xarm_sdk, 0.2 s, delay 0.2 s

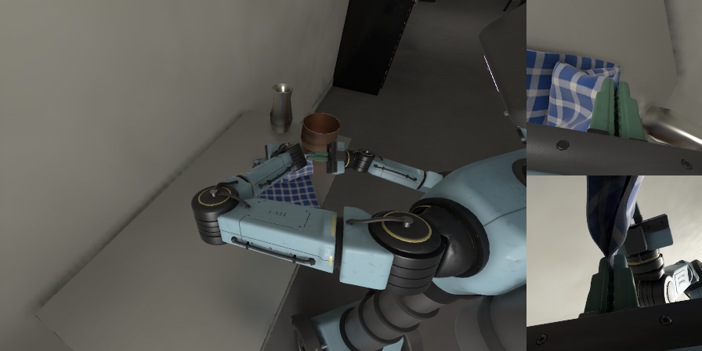R 475 141 176, 22 96 20, -77 29 -56, 3. L 530 299 136, 70 21 -68, 71 -13 69, 3. Camera -74 482 743, 65 -20 -73, -30 -96 -1
right.set_servo_cartesian([474.8, 140.7, 176.1, -70.2, 53.5, 3.3])
right.set_gripper_position(21)
left.set_servo_cartesian([530.2, 298.9, 136.5, 134.3, -13.9, 93.5])
left.set_gripper_position(25)

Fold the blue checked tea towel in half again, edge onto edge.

right.set_servo_cartesian([451.4, 142.7, 147.0, -72.5, 49.8, 3.0])
right.set_gripper_position(0)
left.set_servo_cartesian([508.1, 302.8, 113.9, 133.7, -14.2, 93.7])
left.set_gripper_position(0)
